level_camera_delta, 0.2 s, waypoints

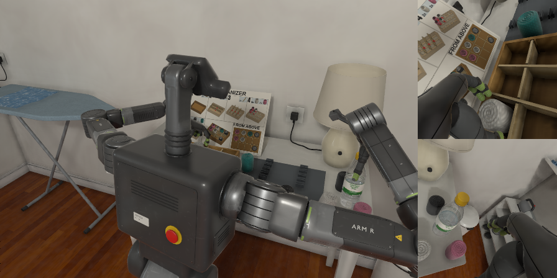R 452 505 693, 0 100 0, 88 0 47, 96, tips 15 -12 123, 21 106 124, 4 106 125, -13 107 122, -28 104 102. L -73 659 1151, 0 100 0, -92 0 -38, 62, tips 15 -8 125, 24 -85 126, 6 -86 125, -10 -40 66, -21 -39 60. Camera 738, -2 48 88, 100 4 0

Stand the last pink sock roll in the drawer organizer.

R500500500t500500500 L495472500t500501500i500501500m500501500r500500500l500500499
